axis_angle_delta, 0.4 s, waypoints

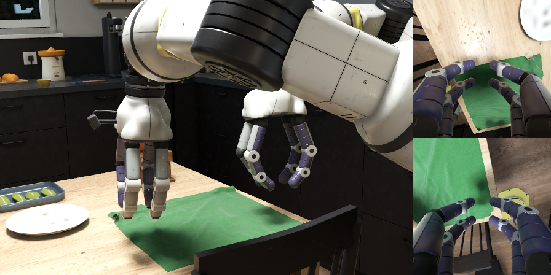R 632 41 859, -7 6 -100, -67 -74 0, 37, tips 29 -31 235, 29 32 235, -29 32 234, -29 -32 235. L 820 344 857, 8 5 -100, 74 -67 2, 38, tips 29 32 235, 29 -32 234, -29 -32 235, -29 32 235. Camera 131 1174 1232, 51 -83 -21, -85 -52 -2

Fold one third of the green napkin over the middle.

right position: -7.7 5.8 -1.2; rotation: 0.02 0.02 -1.00 27.0; gripper: 3.8; thumb: 0.0 0.0 0.0; index: 0.0 0.0 0.0; middle: 0.0 0.0 0.0; ring: 0.0 0.0 0.0
left position: -7.5 3.6 -1.2; rotation: 0.06 0.01 -1.00 27.4; gripper: 3.8; thumb: 0.0 0.0 0.0; index: 0.0 -0.1 0.0; middle: 0.0 0.0 0.0; ring: 0.0 0.0 0.0
